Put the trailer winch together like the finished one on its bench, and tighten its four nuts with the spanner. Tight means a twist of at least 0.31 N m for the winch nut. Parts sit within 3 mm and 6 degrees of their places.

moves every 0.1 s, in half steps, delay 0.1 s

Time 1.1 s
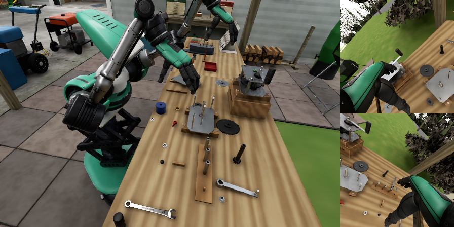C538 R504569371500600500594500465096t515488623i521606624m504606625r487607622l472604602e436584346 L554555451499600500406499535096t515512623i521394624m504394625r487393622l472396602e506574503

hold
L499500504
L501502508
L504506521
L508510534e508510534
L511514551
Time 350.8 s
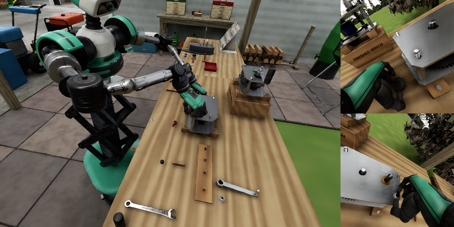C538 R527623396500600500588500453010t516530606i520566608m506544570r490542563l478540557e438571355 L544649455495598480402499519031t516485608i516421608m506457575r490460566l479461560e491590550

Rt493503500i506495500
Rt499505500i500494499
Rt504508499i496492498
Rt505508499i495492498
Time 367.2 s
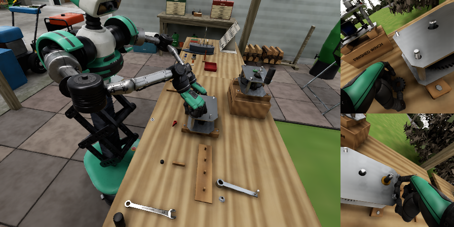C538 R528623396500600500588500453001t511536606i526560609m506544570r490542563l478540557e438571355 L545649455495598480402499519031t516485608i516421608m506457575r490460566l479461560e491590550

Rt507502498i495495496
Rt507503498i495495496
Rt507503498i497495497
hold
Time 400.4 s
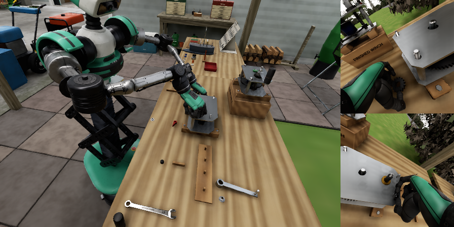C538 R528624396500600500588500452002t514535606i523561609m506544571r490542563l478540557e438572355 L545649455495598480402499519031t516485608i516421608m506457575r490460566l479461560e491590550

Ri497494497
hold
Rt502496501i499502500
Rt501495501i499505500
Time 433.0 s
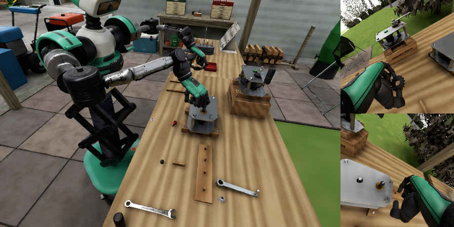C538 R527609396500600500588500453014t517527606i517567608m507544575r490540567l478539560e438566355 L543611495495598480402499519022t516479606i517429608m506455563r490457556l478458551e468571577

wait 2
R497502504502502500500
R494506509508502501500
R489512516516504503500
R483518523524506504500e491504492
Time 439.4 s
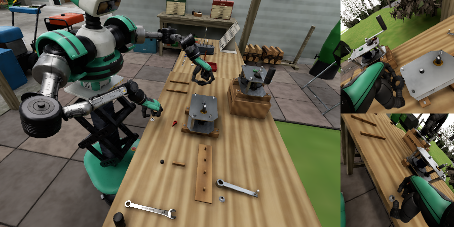C538 R479646418500600500594500534014t517527606i517567608m507544575r490540567l478539560e408585341 L542610444495598481402499519022t516479607i517429608m506455563r490457556l478458551e498577541

R500514500 L498498422
R500514500 L498498422
R500512500 L498500422
R500510500 L496504424e507494428
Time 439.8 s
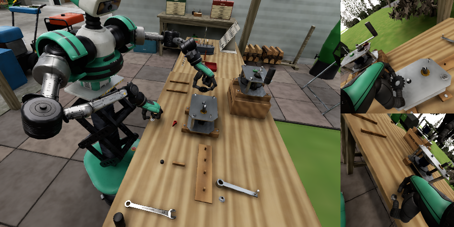C538 R479650418500600500594500534014t517527606i517567608m507544575r490540567l478539560e408586341 L542610426495598481402499519022t516479607i517429608m506455563r490457556l478458551e503577521

R500508500 L497508426
R500508500 L497510430
R500506500 L497510440
R500504502 L498508453
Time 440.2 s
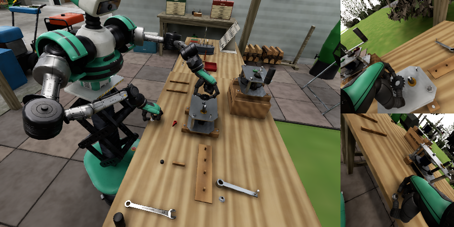C538 R479651418500600500594500534014t517527606i517567608m507544575r490540567l478539560e408587342 L541611412495598481402499519022t516479607i517429608m506455563r490457556l478458551e503577511

R500502502 L500504469
L499502482
hold
hold
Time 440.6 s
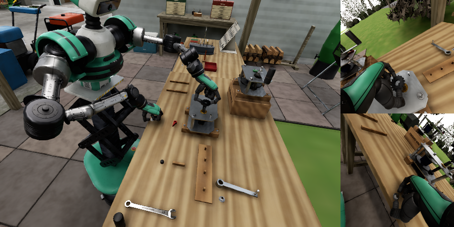C538 R479652419500600500594500534014t517527606i517567608m507544575r490540567l478539560e408587342 L541613404495598480402499519022t516479607i517429608m506455563r490457556l478458551e502577503

hold
hold
L498500500498500502500
L498502500497500506500
L498502500497500506500
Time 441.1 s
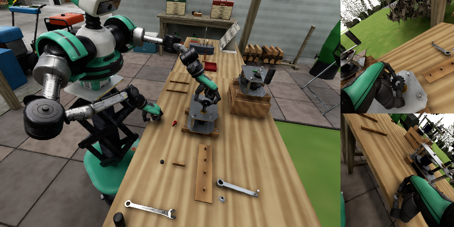C538 R479652419500600500594500534014t517527606i517567608m507544575r490540567l478539560e408587342 L541613404494598479402498519022t516479607i517429608m506455563r490457556l478458551e502578503

L500504502499500504500
L500506502500500502500
L500508500500500502500
L498508500
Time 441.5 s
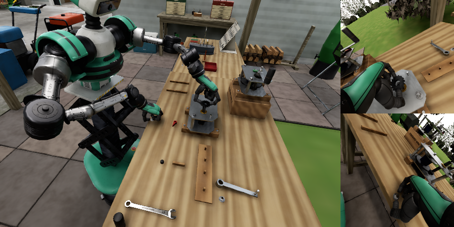C538 R479652419500600500594500534014t517527606i517567608m507544575r490540567l478539560e408587342 L541614405492597479402496519022t516479607i517429608m506455563r490457556l478458551e502578504

L498508500
L500508500
L500508500
L500508500
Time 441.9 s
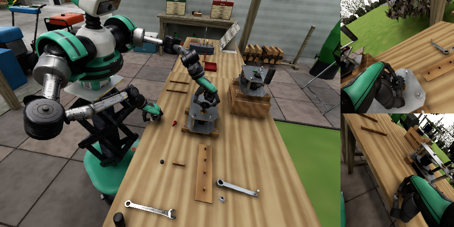C538 R479652419500600500594500534014t517527606i517567608m507544575r490540567l478539560e408587342 L541616404491597479402496519022t516479607i517429608m506455563r490457556l478458551e502580504

L498508500
L500508502
L498508502
L500508502
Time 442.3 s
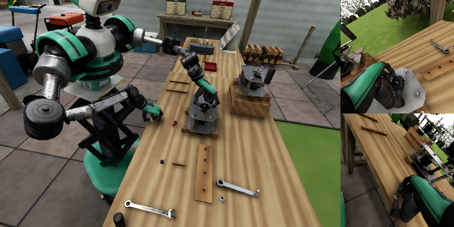C538 R479652419500600500594500534014t517527606i517567608m507544575r490540567l478539560e408587342 L540618404491597479402496519022t516479607i517429608m506455563r490457556l478458551e502580504

L500510500
L500510500
L498508500e502498502
L500508500
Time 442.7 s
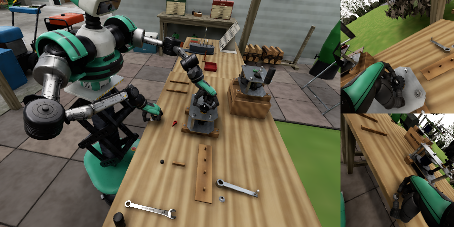C538 R479652419500600500594500534014t517527606i517567608m507544575r490540567l478539560e408587342 L540620404491597479402495519022t516479607i517429608m506455563r490457556l478458551e502581504

L500508500
L500508502
L500508500
L500508500
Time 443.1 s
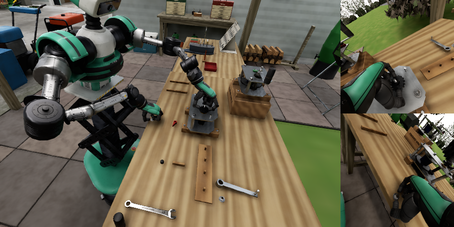C538 R479652419500600500594500534014t517527606i517567608m507544575r490540567l478539560e408587342 L540622405491597479402496519022t516479607i517429608m506455563r490457556l478458551e502582504

L500508500
L498506500
hold
hold
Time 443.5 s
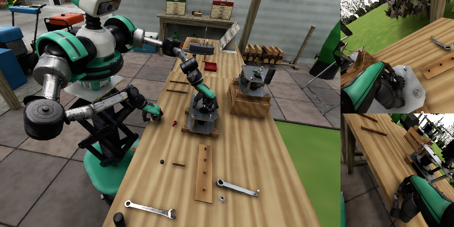C538 R479652419500600500594500534014t517527606i517567608m507544575r490540567l478539560e408587342 L540623404492597479402496519022t516479606i517429608m506455563r490457556l478458551e502582504

L500502500
L500500500
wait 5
Rt500502500i500497500 Lt500495499i501506498
Rt500505500i500495500 Lt500498499i500503499
Ri500495500 Lt500501500i500499500
Ri501495500 L500498500i500499500
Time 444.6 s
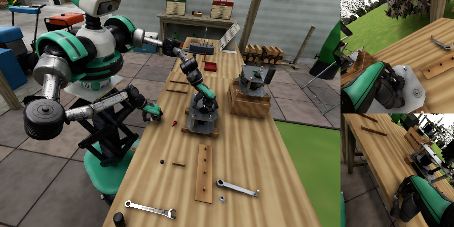C538 R479652419500600500594500534010t517528606i517565608m507543575r490540567l478539560e408587342 L540623404492597479402496519022t516479607i517429608m506455563r490457556l478458551e502582504

Rt500502500i501495500 Lt500502500i500498500
Ri501495500 Lt499503500i500498500
Rt500499500i500499499 Lt499505501i499495500m500500501r500500501l500501501
Rt501501499i500498498m500500499r500500498l500500499 Lt499504500m500501505r500500503l500502504
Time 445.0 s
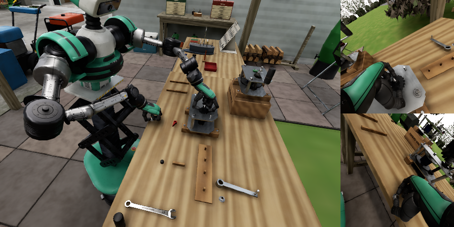C538 R479652419500600500594500534005t517531607i518559609m507543575r490540567l478539560e408587342 L540623404491597479402496519026t516481607i517426608m506455563r490457556l478458551e502582504

Rt501503498i500497498m500500497r500500497l501500497 Lt500501500m500502507r500501503l501503504
Rr500500497 Lm500502508r500502506l501501505
Rt500504498i501495498m500500497r500500497l501501497 Lm500500506r500501504
Rt500502499i501496499m500500497r500500497 Lr500500504l500500503
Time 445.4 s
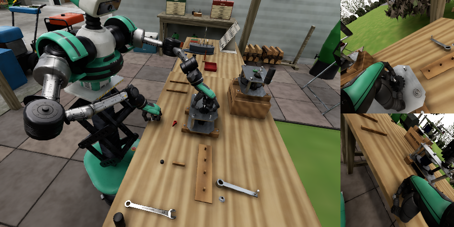C538 R479652419500600500594500534003t518533606i518559608m507544572r490540564l479539557e408587342 L540623404491597479402496519030t516484607i516422608m506457570r490459560l478461555e502582504

Rt499500500i500497499m500500497r500500497l500500498 Lr500500502
Rm500500497r500501498l500500498 Lm500500501r500500502l500500502
Lr500500502
Rt500501499 L500496500
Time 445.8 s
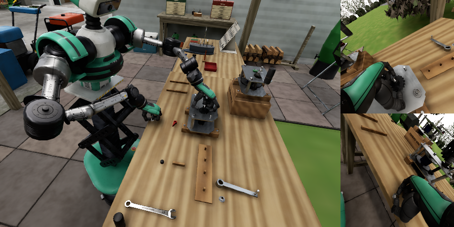C538 R479652419500600500594500534003t517532606i518558608m507544568r490541560l479540554e408587342 L540623404491597479402496519030t516484607i516422608m506456574r490459564l478461559e502582504

L500490502r500501501
L500476502l501501501
L500466502
L499456504
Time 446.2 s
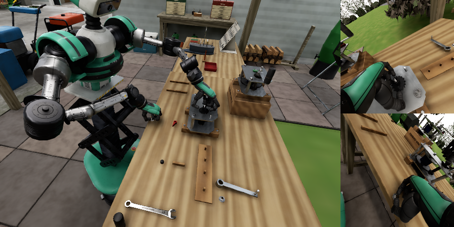C538 R479652419500600500594500534003t518533606i518558608m507544567r490541560l479540554e408587342 L540620405492597479402496519030t516484607i516422608m506456574r490460566l479461560e502581504

L501452508502500498500
L502454525504500499500
L501460541507500497500
L501472559507500495500
